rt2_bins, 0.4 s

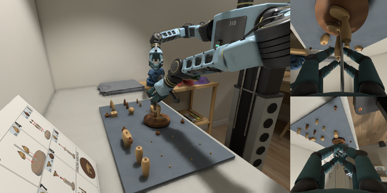R 381 -263 1005, 16 65 -74, -97 24 0, 0, tips 19 -5 129, 19 5 130, -19 5 130, -19 -5 130. L 464 -1 902, 35 -60 -72, 86 51 0, 15, tips 19 15 131, 19 -16 131, -19 -8 128, -19 8 128. Base. Camera 634 685 1165, -18 -93 -34, -98 19 -2

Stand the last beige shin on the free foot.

0 128 128 128 128 128 128 255 128 128 128 128 128 128 128 128 128 128 128 128 127 128 123 127 131 128 255 128 128 128 128 128 128 128 128 128 128 128 128 128 128 128
